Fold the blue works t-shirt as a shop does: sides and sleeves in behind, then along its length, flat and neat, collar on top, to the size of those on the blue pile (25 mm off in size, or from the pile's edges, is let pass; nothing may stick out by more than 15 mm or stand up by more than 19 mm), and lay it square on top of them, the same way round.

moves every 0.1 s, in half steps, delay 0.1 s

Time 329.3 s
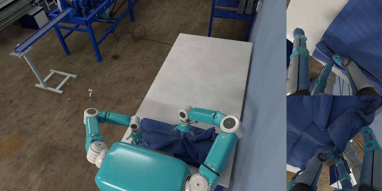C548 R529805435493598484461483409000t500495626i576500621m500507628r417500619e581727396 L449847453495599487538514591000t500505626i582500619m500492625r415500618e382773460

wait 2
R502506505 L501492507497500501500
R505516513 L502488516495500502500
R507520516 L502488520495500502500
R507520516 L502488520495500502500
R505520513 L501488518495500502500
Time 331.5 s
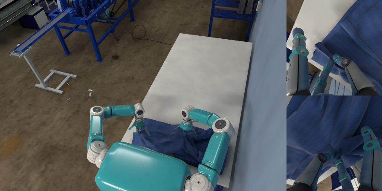C548 R535826452493599484462483409000t500495626i576500621m500507628r417500619e576744404 L453844473490596475537527589000t500505626i583500619m500492625r415500618e392772463

R503512510 L503508508
R500512506 L501514498503500499500
R499512502 L500516494
R499510502 L500512494505500498500
R499506502 L500506496
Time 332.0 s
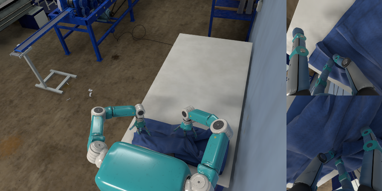C548 R536830454493598484462482409000t500495626i576500621m500507628r417500619e574748406 L453848474490597476537526589000t500505626i583500619m500492625r415500618e394774463

R498500499
hold
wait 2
L500498500
hold
L495494502
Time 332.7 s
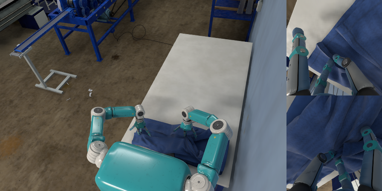C548 R536831454493598484462483409000t500495626i576500621m500507628r417500619e574748406 L453849474491597478537524590000t500505626i583500619m500492625r415500618e393774463

L490492509
L488492513
L490494509
L495498502502502501500
L497504497503502499500
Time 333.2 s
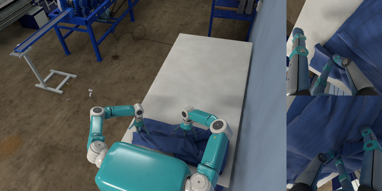C548 R536831454493598484462483409000t500495626i576500621m500507628r417500619e574748406 L451848476491597478538524590000t500505626i583500619m500492625r415500618e392774463

L499506493505500498500
L499506493
L500504496503500499500
hold
hold
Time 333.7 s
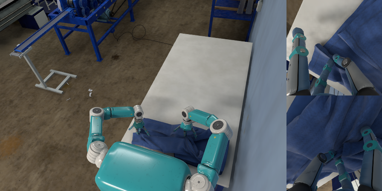C548 R536831454493598484462483409000t500495626i576500621m500507628r417500619e574748406 L451850475492598481538521590000t500505626i583500619m500492625r415500618e391774463

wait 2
Rt500514491i502500500m500478487r497500498 Lt500487491i503500498m500518488r499500499
Rt500499496i509500496m500495494r496500497 Lt500501496i504500497m500503495r496500497
Rt500483498i515500492m500517498r492500494 Lt500518498i509500494m500485498r493500495
Rt500480499i513500492m500525498r487500490 Lt500521499m500478499r492500494
Rt500478499i510500493m500524497 Lt500521500m500478501
Rt500489499i507500495m500513497 Lt500511500m500487501
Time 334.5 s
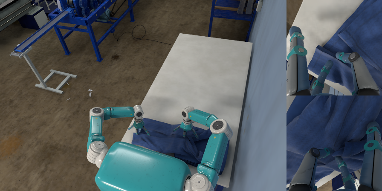C548 R536831454493598484462483409022t500482624i588500615m500517625r413500616e574748406 L451850475492598481538521590022t500519624i588500616m500483622r411500615e391774463

Rm500505498r497500497 Lm500495500r497500497
Ri503500497m500501500r499500499 Lt500501500i503500497r497500497
Ri503500497r499500499 Lr496500497
Li504500497r496500497
Lr497500497
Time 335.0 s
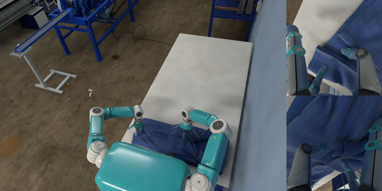C548 R536831454493598484462483409045t500471623i593500611m500529623r404500609e574748406 L451850476492598481538521590045t500529623i590500614m500471623r410500613e391774463

Li503500497r497500497
R501490498 L500490500i503500497r497500497
R500476500 L501476503i503500497
R501466503 L502466505i505500496r498500498
R500464504 L500464504
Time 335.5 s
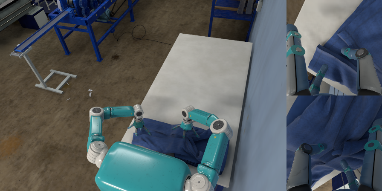C548 R536829454493598484462482409045t500471623i593500611m500529623r404500609e574747406 L451848476492598481538521590045t500529623i591500613m500471623r405500609e391773463

R501466503 L502464505
R503466503 L502462505
R506458500503506497500 L508456507503500499500
R514448497506514491500 L515442515508498497500
R520440493507520488500 L520432519513500495500
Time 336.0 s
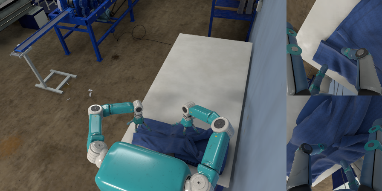C548 R537820456494599485460484410045t500471623i593500611m500529623r404500609e575742405 L453838478492598482538520590045t500529623i596500609m500471623r404500608e391768464

R521438491507522488500 L522428520516500493500
R520438493510522487500 L522430520515500495500
R522440494510522487500 L521432522513500495500
R522440494507524488500 L524432521513500495500
R520438493507524488500 L524430521516500493500
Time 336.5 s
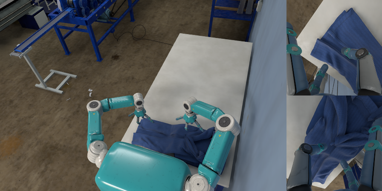C548 R543804454504600494442497419045t500471623i593500611m500529623r404500609e578728399 L459819485498600494539506592045t500529623i596500609m500471623r404500608e392759465

R520438493508522486500 L522430520516500493500
R520438493508522486500 L522430520513500495500
R520440493509522489500 L522432520513500495500
R522440494509522489500 L524430521514500493500
R516454493506516490500 L518446514510500496500
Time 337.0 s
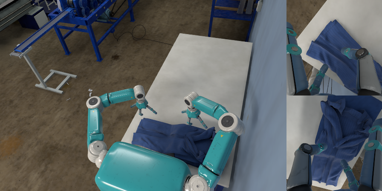C548 R549787453515599500426511434045t500471623i593500611m500529623r404500609e578717393 L465801491503600508539492592045t500529623i596500609m500471623r404500608e395750465

R506476496502508494500 L507474505
L500492500503500499500
hold
hold
R459496505506504502500 L493488512504514500500
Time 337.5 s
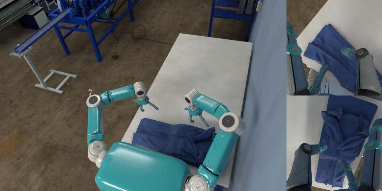C548 R551782453519598501421516440045t500471623i593500611m500529623r404500609e577713391 L468794493506599513538486591045t500529623i596500609m500471623r404500608e396747465

R419496512509508504500 L486482524509530499500
R404496517509510504500 L482480529509534499500
R406496518509510506500 L482480529509534499500
R408496514510510506500 L484478528512534498500
R408496514511510505500 L484478528512534498500
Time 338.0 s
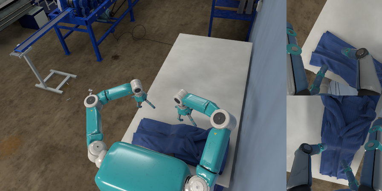C548 R532782456516598506417517447045t500471623i593500611m500529623r404500609e567713397 L465790500510598517559480578045t500529623i596500609m500471623r404500608e393746465

R405496515509510504500 L482478527509534499500
R404496517509510506500 L482480529509534499500
R409496517510510506500 L484480528512534498500
R407496516511510505500 L484478528512534498500
R405496515511510505500 L482476527511536500500
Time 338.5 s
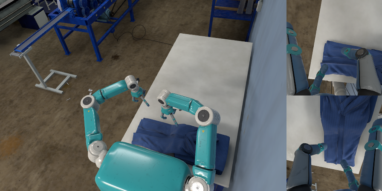C548 R507782461513598514411518457045t500471623i593500611m500529623r404500609e550713403 L461785508518596523580473553045t500529623i596500609m500471623r404500608e388745463

R414498515509510506500 L485478526509532499500
R447498509507506505500 L491486516505520498500
R484496502504502502500
L501496498
hold
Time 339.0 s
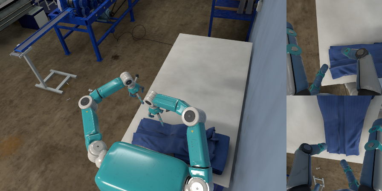C548 R490782465511598519408517465045t500471623i593500611m500529623r404500609e537715406 L458782514524594524590469532045t500529623i596500609m500471623r404500608e386745463

hold
hold
Re505506504
Re513520510
R499498497e520532515
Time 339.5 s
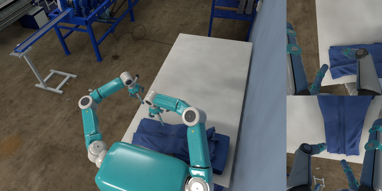C548 R490782465511597520408517465045t500471623i593500611m500529623r404500609e537716406 L458782514524594524590469532045t500529623i596500609m500471623r404500608e385745463

R499498497e519536516
Re514528512
hold
R499496497
L499496497
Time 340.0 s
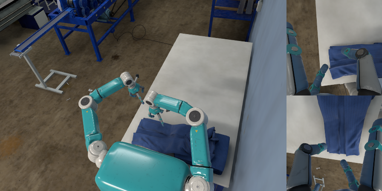C548 R490782465511597520408517465045t500471623i593500611m500529623r404500609e541723409 L458782514524594524590469532045t500529623i596500609m500471623r404500608e386745463

hold
hold
B498500500
B488500500
B474500500
L496492490502500501500 B461500500
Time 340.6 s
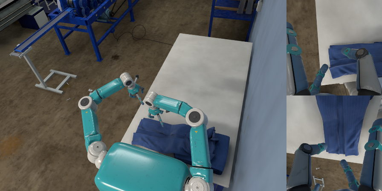C548 R489782462511598519408517465045t500471623i593500611m500529623r404500609e540723407 L457782511523594523590470533045t500529623i596500609m500471623r404500608e385745460

B452500500
B450500500
B454500499
B464500499
B479500499
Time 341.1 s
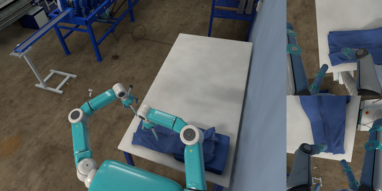C548 R479782438511597520408517465045t500471623i593500611m500529623r404500609e531723385 L447782487523594524590470532045t500529623i596500609m500471623r404500608e376745438

B492500497
B498500490
B500500478
L500492494 B500499467
R500494494 B500498458
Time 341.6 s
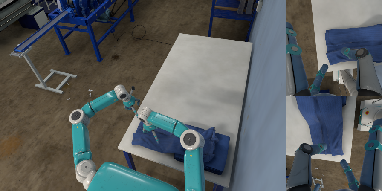C548 R483782434512597519407517469045t500471623i593500611m500529623r404500609e531723378 L452782485524594523591470528045t500529623i596500609m500471623r404500608e377745436

L503498499 B501497449
B501496441
B501494435
R499496497 B500492431
L501496498 B500489430
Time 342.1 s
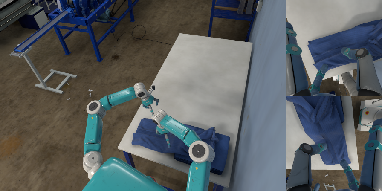C548 R504782427516597516402517490045t500471623i593500611m500529623r404500609e539723363 L486782483529594517595470508045t500529623i596500609m500471623r404500608e400745451

R501498498 B501486425
B501484423
B501481425
B503478426
B504475434
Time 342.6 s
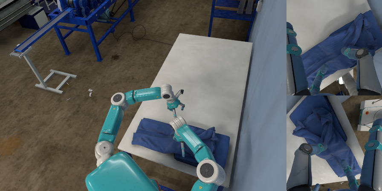C548 R529782411520597511403517518045t500471623i593500611m500529623r404500609e544723340 L528782470533594508593470480045t500529623i596500609m500471623r404500608e436745464

B504473446
B504471453
B503469462
B502467470
R496496500 L496496500 B502466473
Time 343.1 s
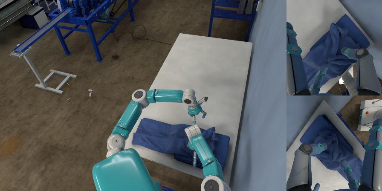C548 R546782397521598507409517537045t500471623i593500611m500529623r404500609e545723322 L556782455533594502587470462045t500529623i596500609m500471623r404500608e467745467

B502464482
L498496499 B502463496
hold
R496496500 L494496500
L496496498
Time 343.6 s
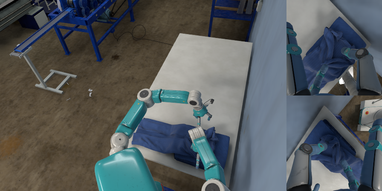C548 R549782394522597506411517542045t500471623i593500611m500529623r404500609e545722318 L562782451533594500585470458045t500529623i596500609m500471623r404500608e476745468

hold
hold
hold
hold
hold
